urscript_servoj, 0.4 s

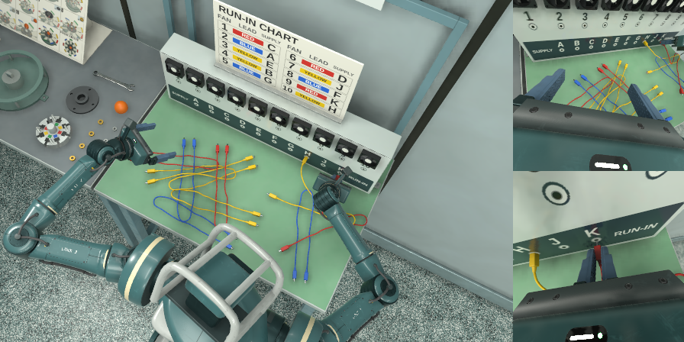R joints 68 28 -73 91 -148 73 63, 632 -111 59, 71 1 -71, 0 -100 0, 11. L joints 79 111 -74 120 -60 39 -28, 416 413 211, 75 -39 -53, -46 -89 0, 110. Torso joints 356. Base. Camera -140 -139 1593, 40 16 -90, 46 -88 4
servoj([1.1884, 0.4901, -1.2744, 1.5859, -2.5867, 1.2746, 1.0926]) # right
rq_move(230) # right
servoj([1.3766, 1.9344, -1.2896, 2.0959, -1.0478, 0.6762, -0.4915]) # left
rq_move(0) # left
set_torso([0.356])
set_base([0.000, 0.000, 0.0000])

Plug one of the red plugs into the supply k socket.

servoj([1.1990, 0.4611, -1.2712, 1.5093, -2.5760, 1.2402, 1.0600]) # right
rq_move(255) # right
servoj([1.3749, 1.9304, -1.2895, 2.0929, -1.0497, 0.6761, -0.4902]) # left
set_base([0.000, 0.000, -0.0001])
